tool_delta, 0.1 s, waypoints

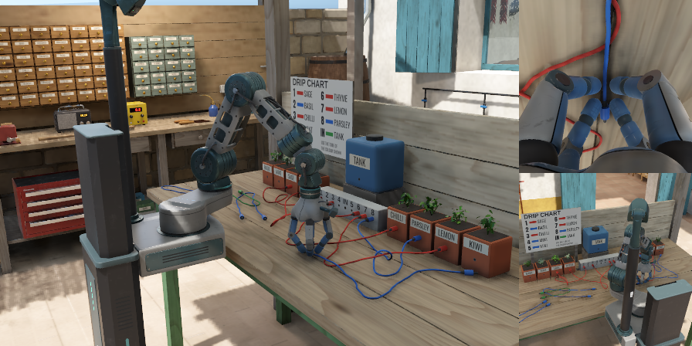R 130 600 1465, -1 100 0, -99 -1 14, 23, tips 0 -21 158, 21 0 158, 0 21 158, -21 0 158. Base. Camera 1466, -1 24 97, 100 3 0

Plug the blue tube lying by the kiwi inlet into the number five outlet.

R499501514501500499501t500500500i500500500r500500500 B500500500
